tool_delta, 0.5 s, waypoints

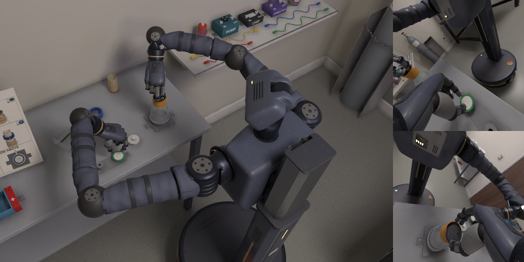R -58 1099 1046, 0 100 0, 5 0 -100, 44, tips 15 17 125, 23 76 125, 6 76 125, -10 40 66, -21 39 60. L -204 1201 835, 0 100 0, -96 0 -27, 9, tips 15 -29 125, 15 -64 125, 7 -43 74, -10 -40 66, -21 -39 60. Base. Camera 2063, 6 78 62, 100 -8 0

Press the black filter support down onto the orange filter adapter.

R500504500500500500499t500500500i500500500m500500500r500500500l500500499 L500500500500500500501t500500500i500500500m500500500r500500500l500500500 B500500500
